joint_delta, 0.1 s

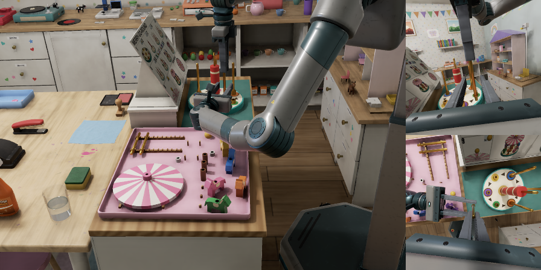R joints 76 1 -86 91 -104 94 75, 531 119 997, 0 0 -100, 24 -97 0, 9. L joints 11 40 -34 91 138 -50 77, 532 123 924, 24 -97 0, -97 -24 0, 42. Torso joints 824. Base. Camera -224 1376 1570, 49 -71 -50, -84 -54 -5

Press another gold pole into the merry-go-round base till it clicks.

R500501499492499497491491 L504560487523494518528478 T501 B500500500
